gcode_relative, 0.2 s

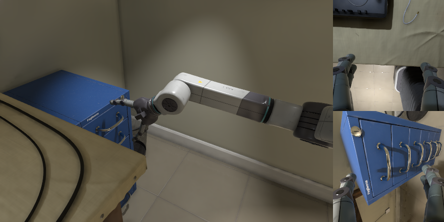R 789 -451 588, 79 0 -62, -62 0 -79, 126, tips 0 -75 146, 12 74 146, -12 74 146. L 567 362 823, 0 0 -100, 0 -100 0, 126, tips 0 75 145, 12 -74 147, -12 -74 147. Camera 366 40 1043, 39 -74 -55, -87 -49 3

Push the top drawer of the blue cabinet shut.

T1 G91 G1 X-10.5 Y-0.3 Z7.4
